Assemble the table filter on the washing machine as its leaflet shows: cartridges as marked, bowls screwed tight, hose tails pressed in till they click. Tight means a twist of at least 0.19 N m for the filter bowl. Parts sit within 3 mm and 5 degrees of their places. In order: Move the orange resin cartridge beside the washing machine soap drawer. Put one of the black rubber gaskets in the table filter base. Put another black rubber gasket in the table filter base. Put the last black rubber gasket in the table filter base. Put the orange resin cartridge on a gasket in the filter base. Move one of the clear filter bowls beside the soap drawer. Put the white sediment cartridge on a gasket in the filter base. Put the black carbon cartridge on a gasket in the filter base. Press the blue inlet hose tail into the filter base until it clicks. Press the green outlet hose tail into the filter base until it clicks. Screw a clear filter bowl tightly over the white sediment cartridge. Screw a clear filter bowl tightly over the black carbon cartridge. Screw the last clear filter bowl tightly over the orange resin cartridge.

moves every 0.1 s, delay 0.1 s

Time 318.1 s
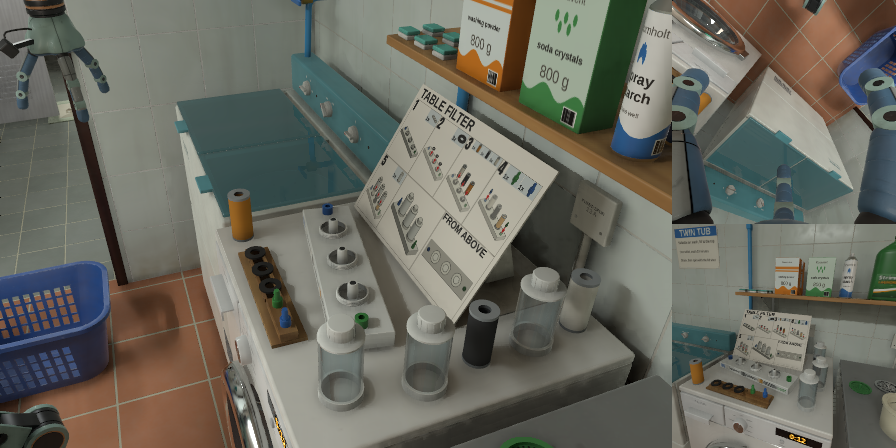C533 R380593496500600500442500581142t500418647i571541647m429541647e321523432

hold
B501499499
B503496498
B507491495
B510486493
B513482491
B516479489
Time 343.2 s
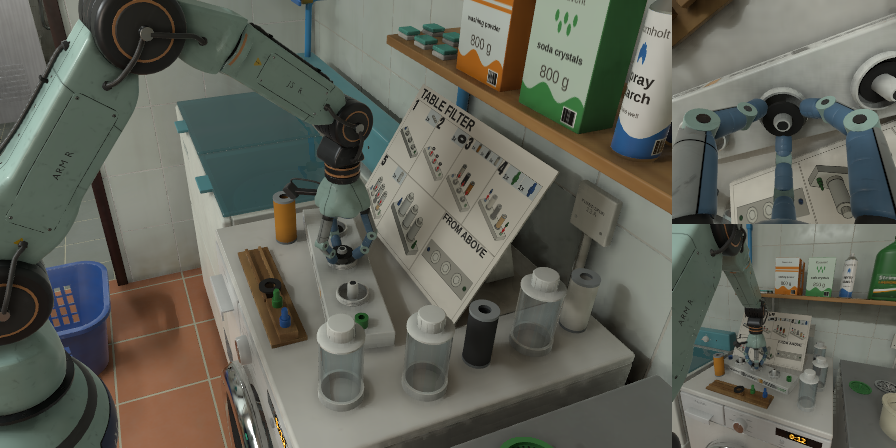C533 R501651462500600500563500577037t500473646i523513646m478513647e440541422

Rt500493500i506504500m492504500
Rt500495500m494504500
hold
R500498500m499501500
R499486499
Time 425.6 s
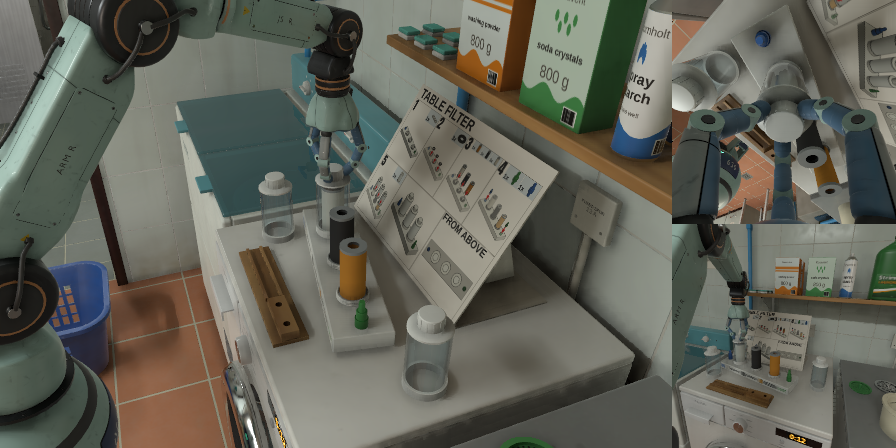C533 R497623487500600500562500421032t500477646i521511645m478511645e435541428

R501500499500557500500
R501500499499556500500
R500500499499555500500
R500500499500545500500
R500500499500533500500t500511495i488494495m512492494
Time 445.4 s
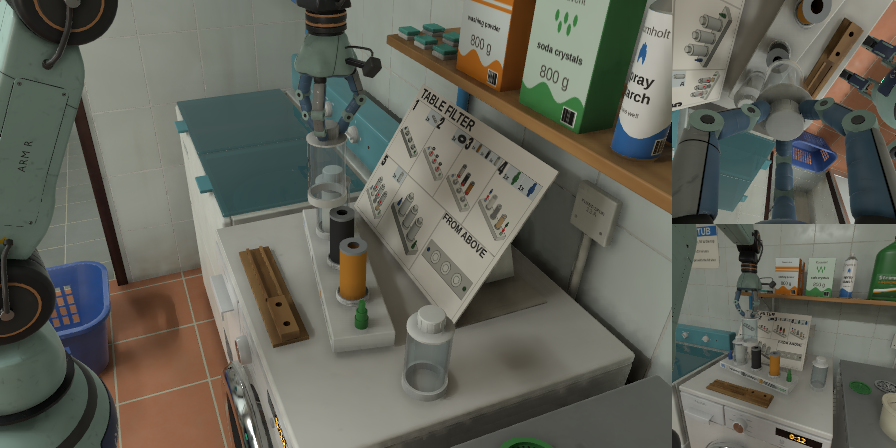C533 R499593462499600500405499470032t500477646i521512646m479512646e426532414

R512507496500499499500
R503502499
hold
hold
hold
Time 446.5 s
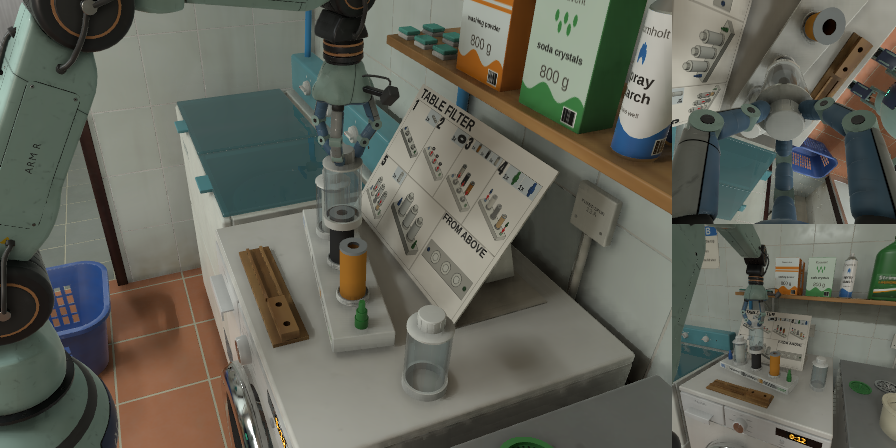C533 R502603462500600500405500469032t500477646i521512646m479512646e429533415

R499529500
R500524500
R500519500
R500515500
R500511500
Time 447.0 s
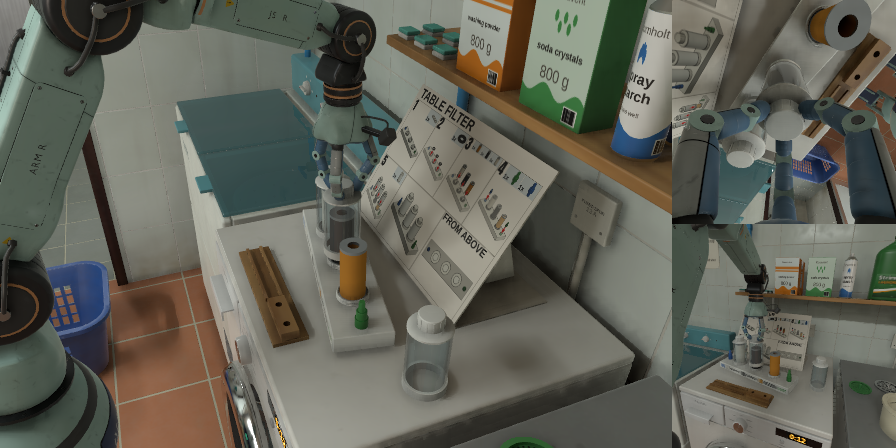C533 R501619462500600500405500469032t500477646i521512646m479512646e431534416

R500506500
hold
hold
R500501500500524500500
R500501500500548500500
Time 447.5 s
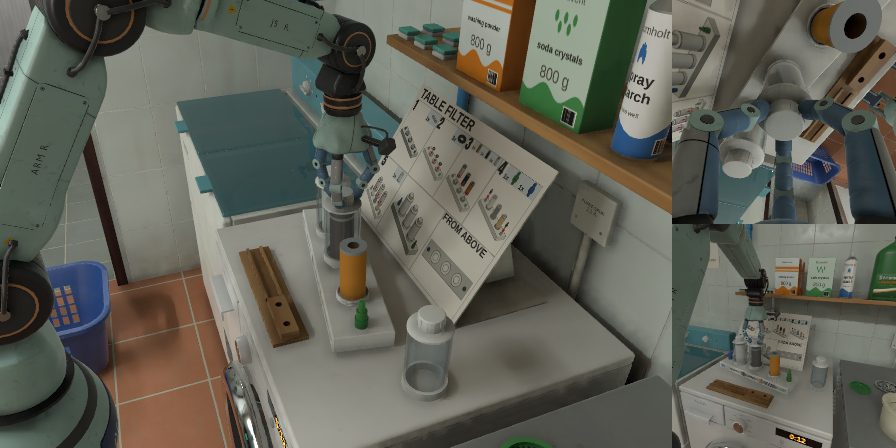C533 R502621462500600500405500469032t500476646i521512646m479512646e431534416

R500501500500556500500
R500501500500557500500
R500501500500556500500
R500501500500557500500m516487491
R500501501500557500500
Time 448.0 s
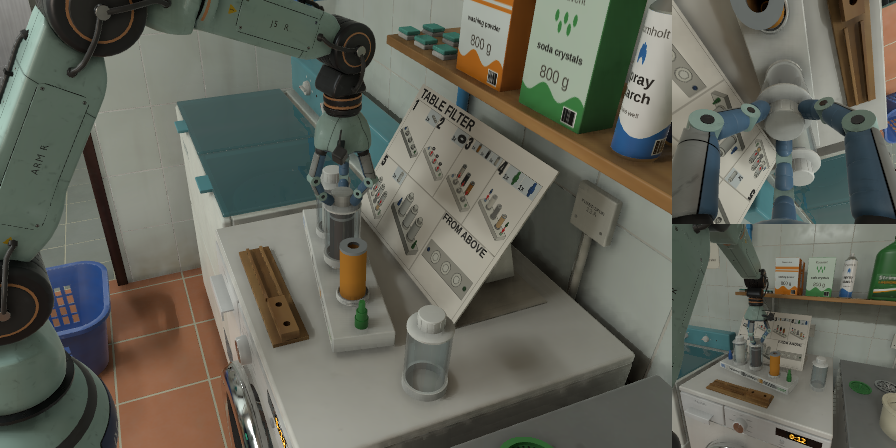C533 R501622462500600500423500563032t500477646i521512646m479512646e431534416

R500501501500557500500
R500500500500557500500
R500500500501557500500
R500501500501556500500
R500501500500557500500
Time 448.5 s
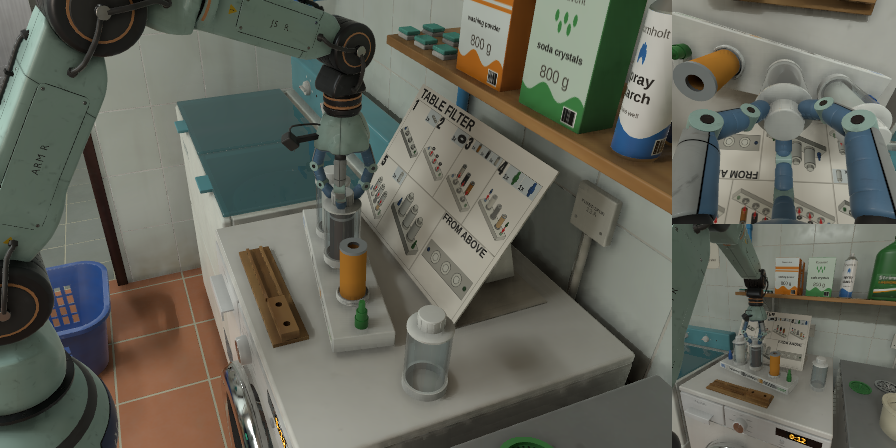C533 R501622462500600500519500598032t500476646i521512646m479512646e431534416

R500501501500556500500
R500501500500557500500
R501501500500556500500
R501501500500557500500
R500501500501556500500
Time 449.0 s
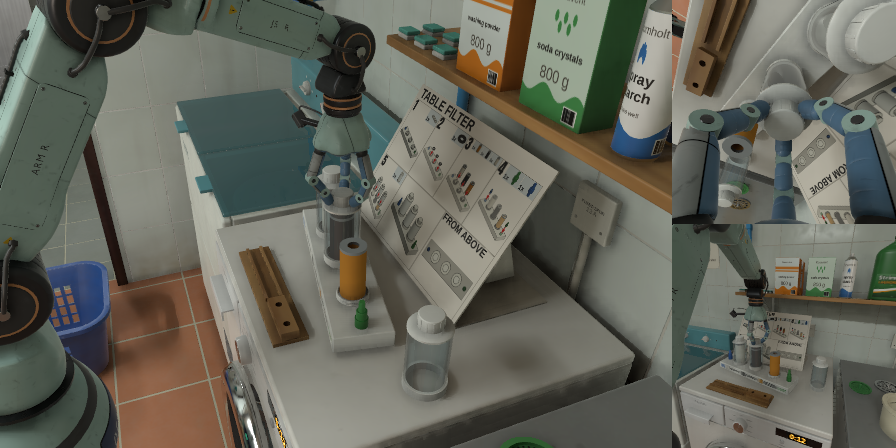C533 R501622462500600500596500529032t500476646i521512646m479512646e431535417

R500501500501556500500
R500501500500557500500
R500501500500556500500
R500501500500556500500
R500501500500556500500
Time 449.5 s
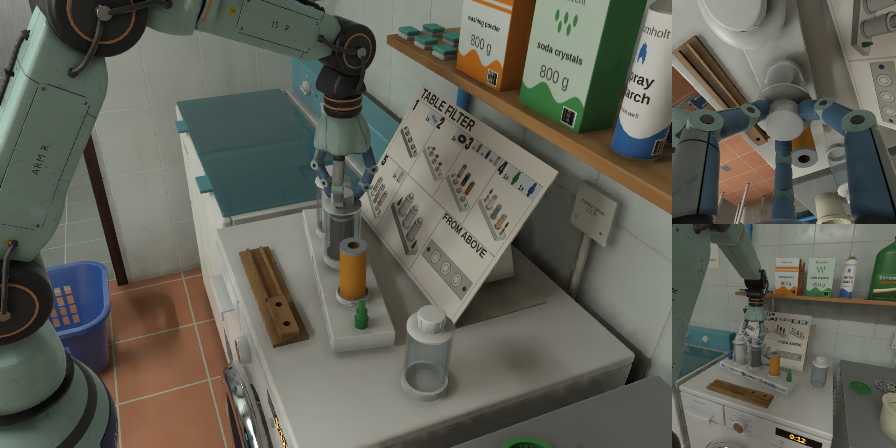C533 R502622462500600500571500430032t500476646i521512646m479512646e431535417

R500501500500556500500
R500501500500557500500
R500501500500556500500
R500501500500555500500
R500500500500543500500
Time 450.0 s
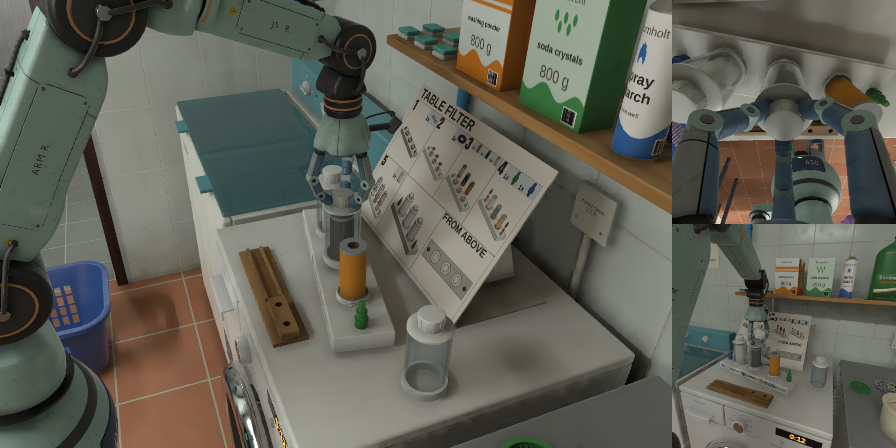C533 R502622462500600500471500404032t500476646i521512646m479512646e431535417

R500501500500531500500t500511496i488493494m512490494
R500501500500518500500t500504498i496497498m504496498
Rt500499500i501500500m499500500
R500501501499499500500t500497500i502502500m497502500
R500501501499491500500t500495500i504503500m496502500
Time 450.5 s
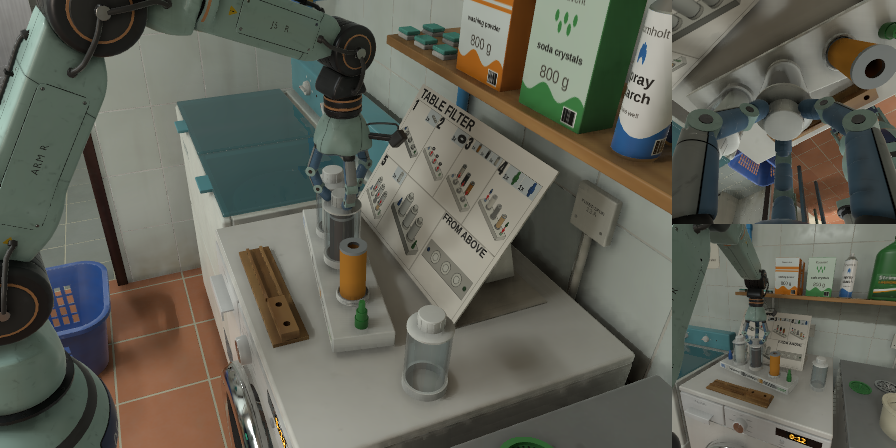C533 R502622462500600500428500430034t500475646i522512646m478512646e431535416

R500501500500471500500t500494500i505504500m495503500
R500500500500452500500
R500500500500443500500m497503501
R500500500500441500500i501500501
R500500500500441500500
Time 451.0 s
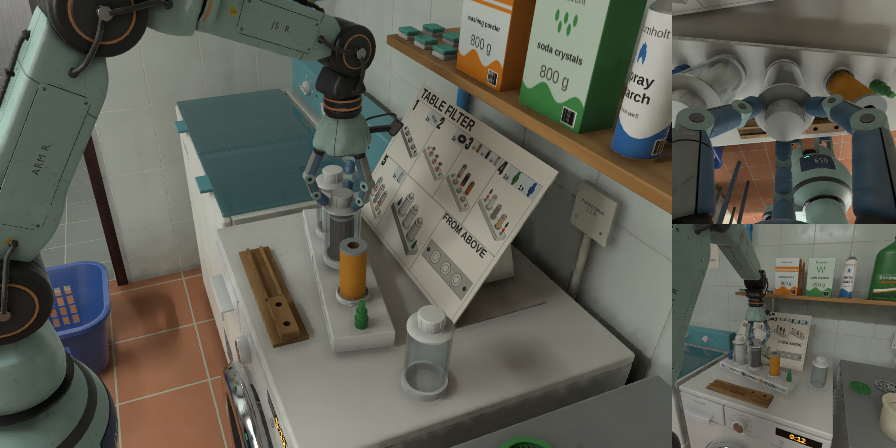C533 R502622462500600500484500401047t500468646i527516646m473515646e432535417

R500500500500441500500
R500500500500441500500
R501499500500441500500
R501499500500442501500
R500500500500441501500
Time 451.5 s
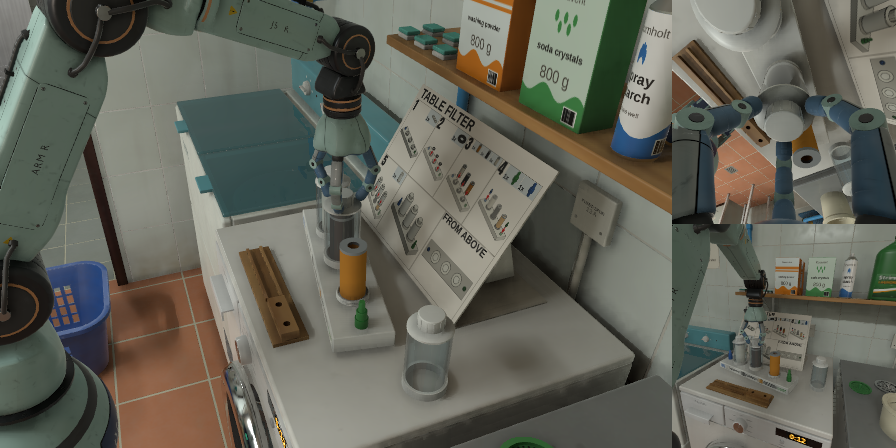C533 R502622462501600500582499443048t500468646i528516647m472516647e431535417

R500501500500441500500
R500500500500441500500
R500500500500442500500
R500500500500442500500
R500500499500441500500
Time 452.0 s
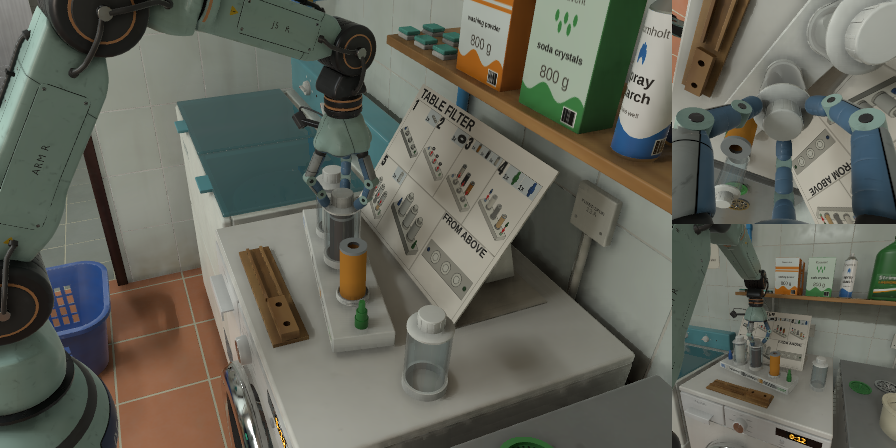C533 R502622462500600500581500558048t500468646i528516647m472516647e431535417

R500500500500441500500
R500500500500442500500
R500500500500442500500
R500500500500441500500
R500500500500442500500
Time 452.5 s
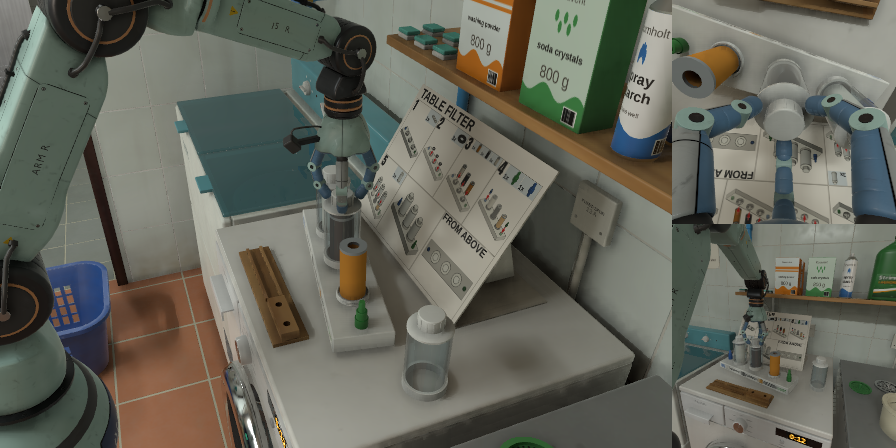C533 R502622462500600500493500600048t500468646i528516647m472516647e431535417

R500500500500441500500
R500500500500442500500
R499500500500442500500
R499500500500442499500
R500500500500441499500
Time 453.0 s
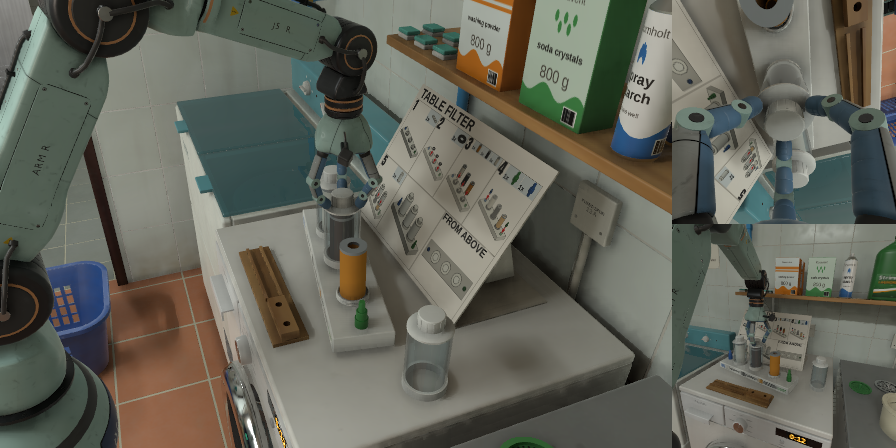C533 R501622462500600500404499528048t500468646i528516647m472516647e431535417

R500500500500445500500t500504500i495497500m505497500
R500500500500465500500
Rt500504501i495497500
R501500500500498500500t500504500i500499499m501500499
R501501501500500500500t500505500m500500499
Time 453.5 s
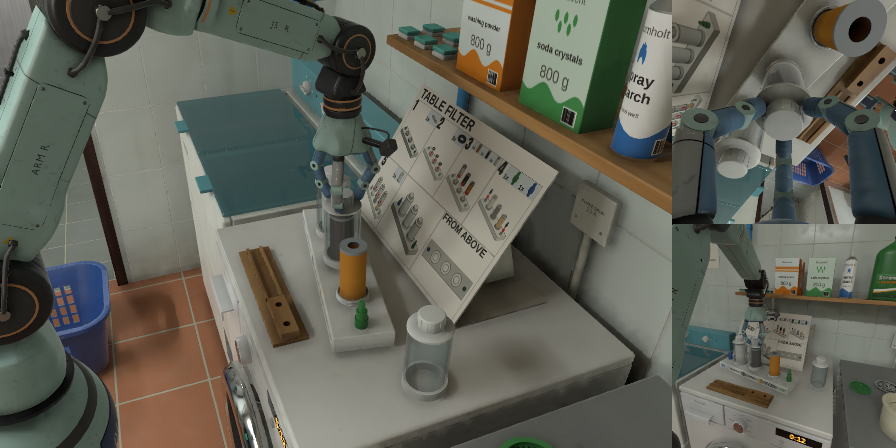C533 R501622462500600500407500464041t500472647i525515647m475514647e431535417

Rt500506500m499501500
Rt500501500i500499500
Rt500505498i492495498m507496498
hold
Rt500506498i493496498m507496498
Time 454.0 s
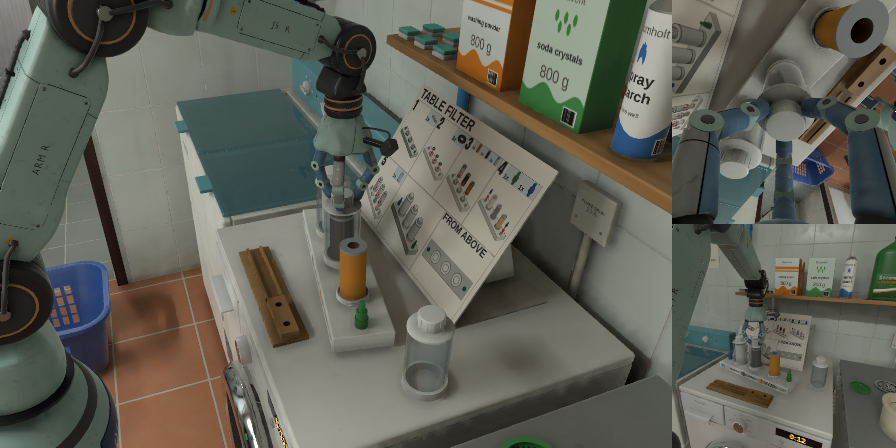C533 R502622462500600500407500464035t500476647i523513646m478513646e432535417

Rt500507498i493496498m507496498
R499500500500504500500t500507497i492496497
R500500500500524500500t500508497i491495497m509495497
R500500500500545500500t500509496i489495496m509494496
R500500500500554500500t500510496i488495495m510493495
R500500500500557500500t500511496i487494495m511492495
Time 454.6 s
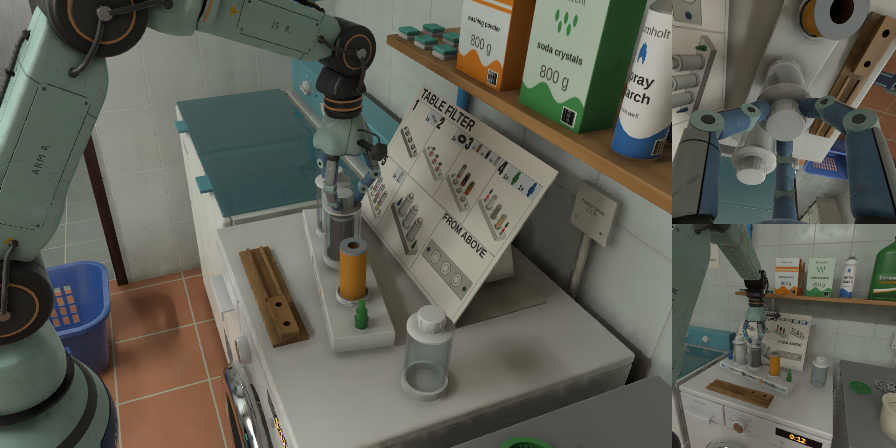C533 R502622462500600500400500499033t500477646i523512646m479513646e431535417

R499500500500558500500i486494494
R499500500500558500500t500512495i485493493m513491494
R500500500500557500500t500513494i484493492m514491493
R500500501500557500500t500514494i483492492m515490493
R500500501500558500500t500515494i482492492m516490492
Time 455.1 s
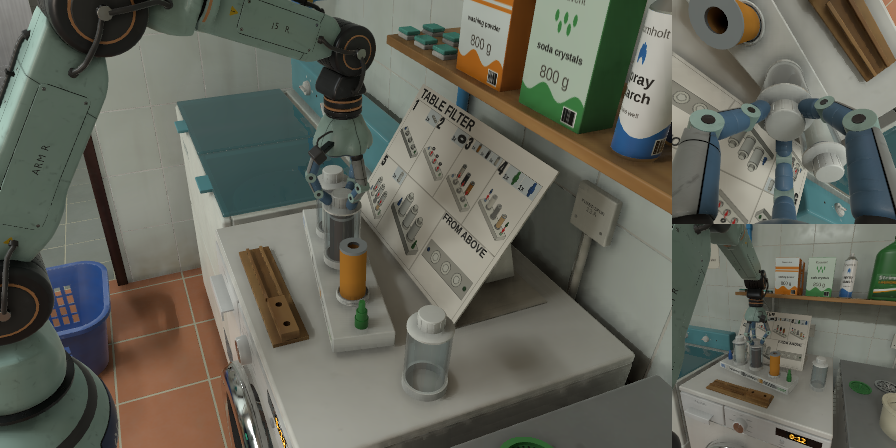C533 R502623462500600500452500588032t500477646i522511646m479512646e431535417

R500500501501556500500
R500500501501556500500
R500500501500556500500
R500500501500557500500
R500500501501556500500
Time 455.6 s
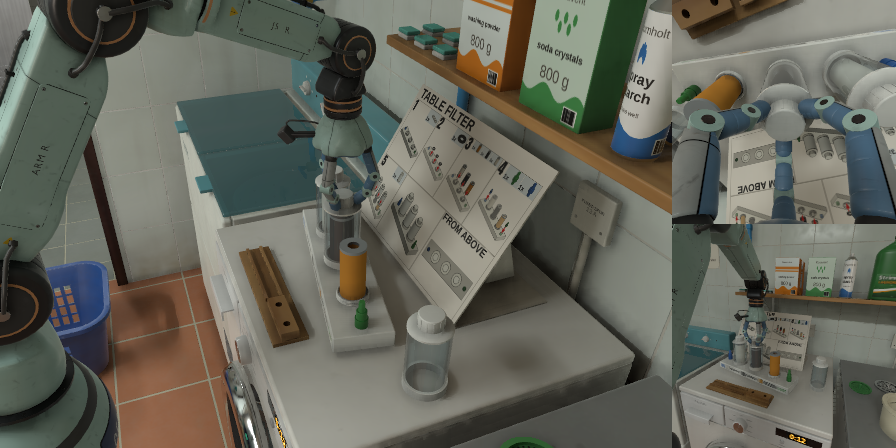C533 R501623462500600500556500583032t500477646i522511646m479512646e432535417

R500500501501556500500
R501500501500557500500
R501500501500558500500
R501500501500557499500
R501500500500558499500
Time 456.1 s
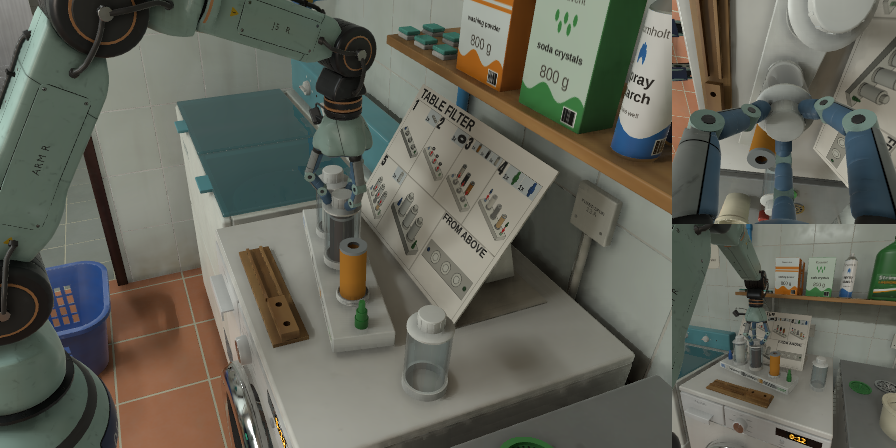C533 R501623462500600500599500490032t500477646i521512646m479512646e432535417

R501500500500557500500
R501500500500557500500
R501500500500557500500
R500500500500556500500
R500500500500556500500
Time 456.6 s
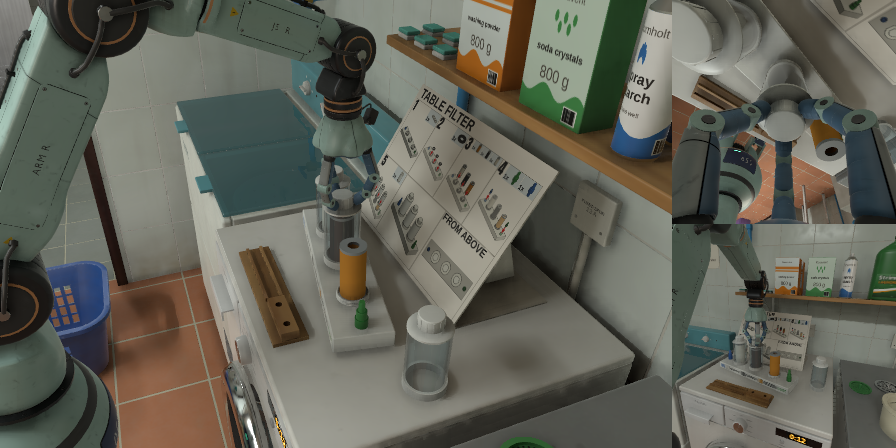C533 R501623462500600500536500407032t500477646i521512646m479512646e432535417

R500500500500556500500
R500500499499555500500i482491492m516489492
R500500499499545500500
R500500500500532500500t500511495i486493494m512492494
R500500499500518500500t500504498i495498498m504497498
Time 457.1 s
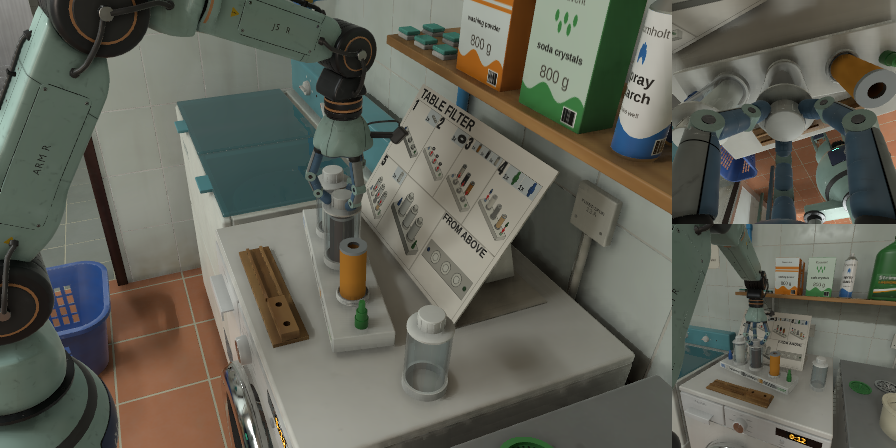C533 R502623462500600500437500423032t500477646i522512646m479512646e432535417

R500500499500507500500t500499500i501500500m499501500
R500500500500499500500t500497500i503502500m498502500
R500500500500491500500t500495500i504503500m496503500
R500500500500471500500t500493500i506504500m495504500
R500500500500452500500i503503500m496502500
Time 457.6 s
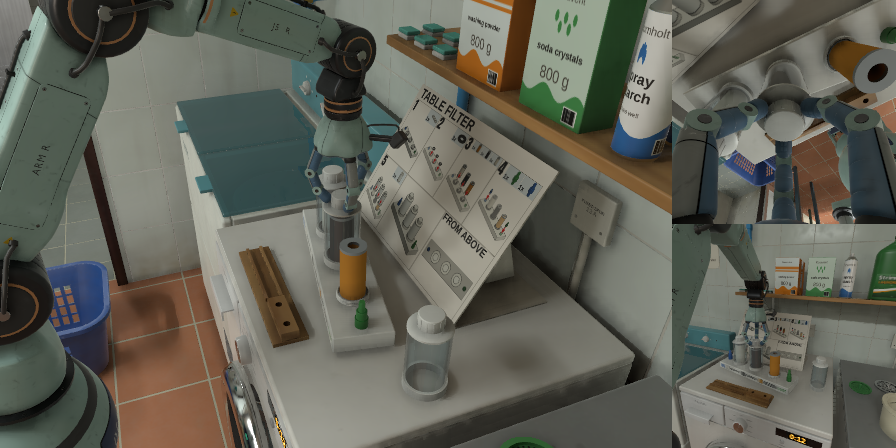C533 R502623462500600500438500422041t500472646i525514646m475514646e432535417

R500500500500443500500t500497500
R500500500500442500500
R500500500500442500500
R500500500500441500500
R500500500500441500500
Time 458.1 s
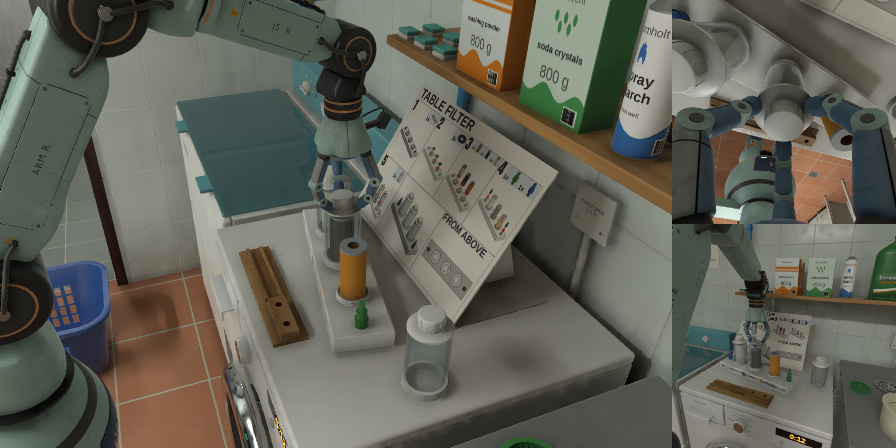C533 R502623462500600500529500404048t500468646i527516646m472516646e432535417

R500500500500442500500
R500500500500442500500
R500500500500441500500
R500500500500442500500
R500500500500441500500
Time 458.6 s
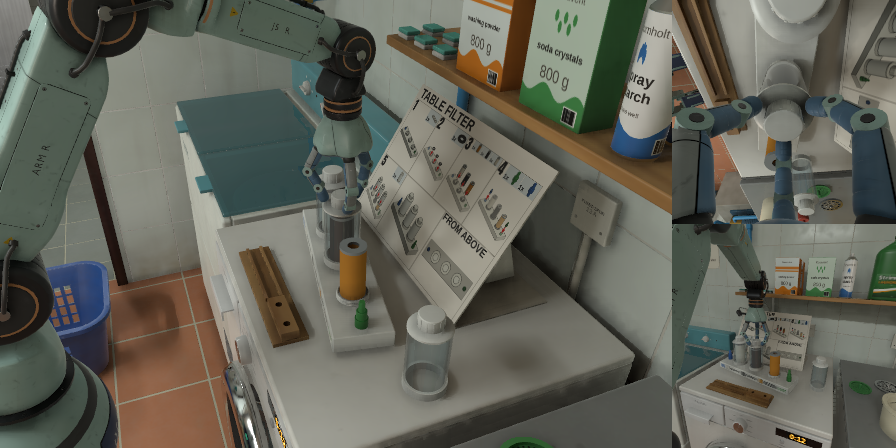C533 R502623462500600500600500495048t500468646i527516646m472516646e432535417

R500500500500441500500
R500500500500442500500
R500500500500442500500
R500500500500442500500
R500500500499440500500
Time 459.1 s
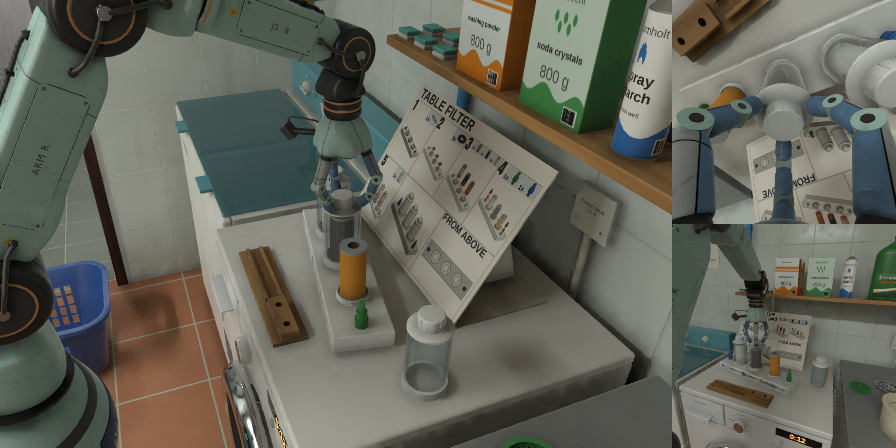C533 R501623462500600500558499582048t500468646i527516646m472516646e431535417

R500500500499442500500
R500500500500441500500
R500500500500442500500
R500500500500441500500
R500500500500442500500
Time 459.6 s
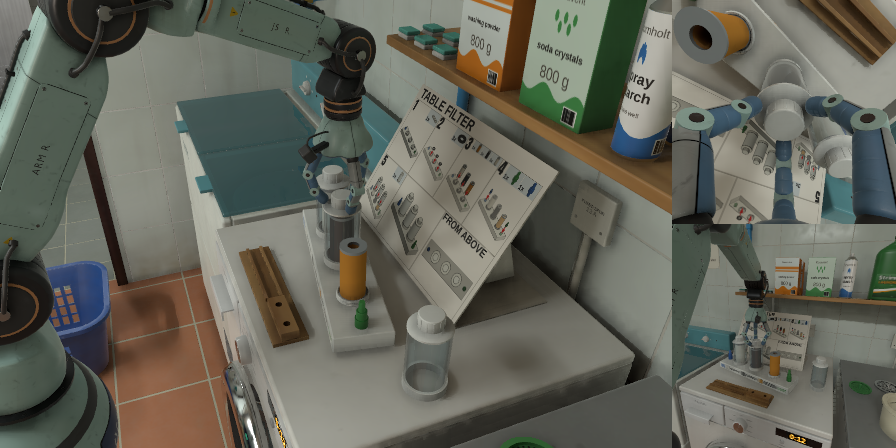C533 R501623462500600500450500587048t500468646i527516646m472516646e432535417

R500500500500441500500
R500500500500441500500
R500500500500441500500
R500500500500445500500t500505500i497498500m503499500
R500500500500466500500
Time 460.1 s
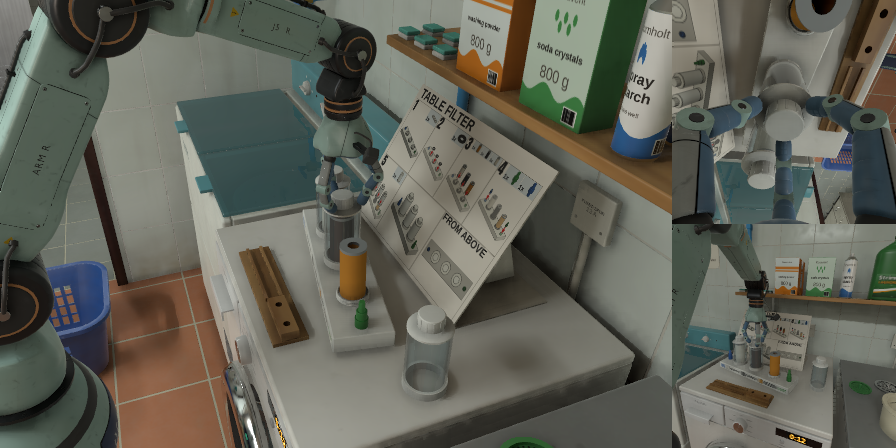C533 R502623462500600500401500483048t500468646i527516646m472516646e432535417

R500500500500488500500t500505500m503499501
Rt500505500i497498500m503498500
Rt500505500i497498500m503498500
Rt500505500i497498501m499500500
Rt500500499i497498500m499501500
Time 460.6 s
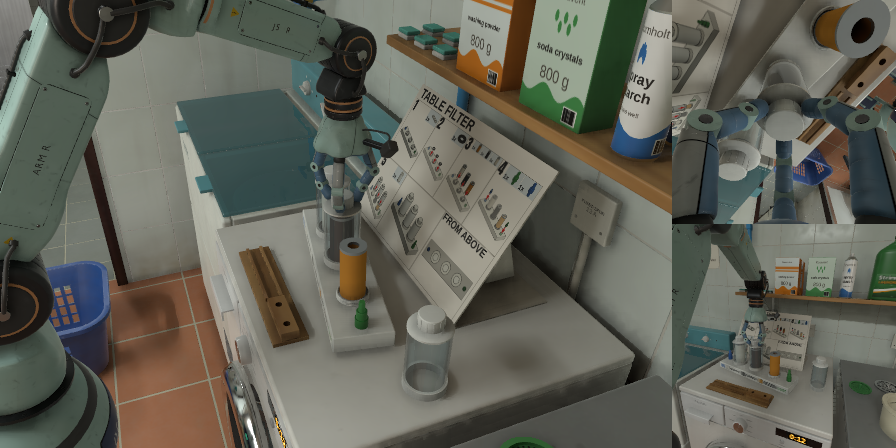C533 R502623462500600500407500464037t500475647i523514646m476514646e432535417

Rt500504499i497498499m504498499
Rt500507497i494496497m509495497
Rt500508497i493496497m509495497
Rt500509497i492495497m508495497
R500500500500504500500t500509497i491495496m509495497
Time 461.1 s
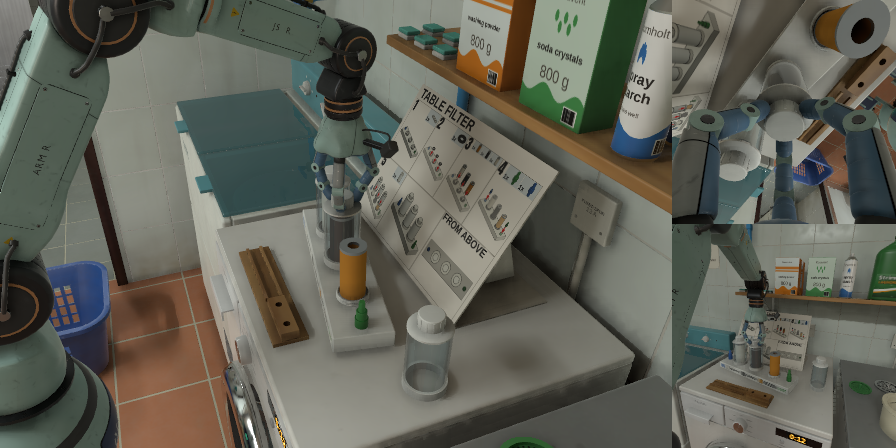C533 R502623462500600500407500464033t500476646i522512646m478513646e432535417

R500500500500524500500t500510496i490494495m510494496
R500500500500545500500t500511496i488493495m511493496
R499500500500556500500i487493495m511492495
R499500500500557500500t500512495i486493494m512491494
R500500500500557500500t500513495i485492493m513491494
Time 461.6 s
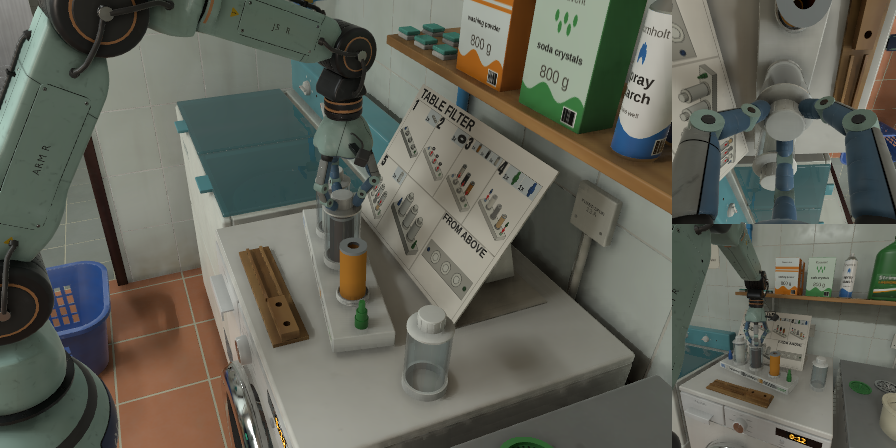C533 R502623462500600500405500531033t500477646i522512646m479513646e432535417

R500500500500558500500t500514494i484492492m514490493
R499500500500556500500t500515494i483491492m515490493
R499500501500557500500t500516493i482491491m516489491
R500500501500558500500
R500500501500556500500
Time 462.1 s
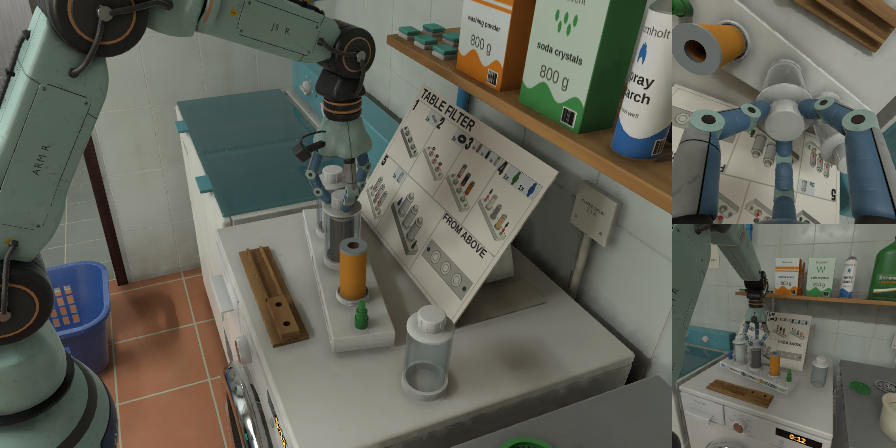C533 R501623462500600500484500599032t500477646i521512646m479512646e431535417

R500500501500556500500
R500500501501558500500
R500500501501556500500
R500500501500557500500
R500500501500556500500
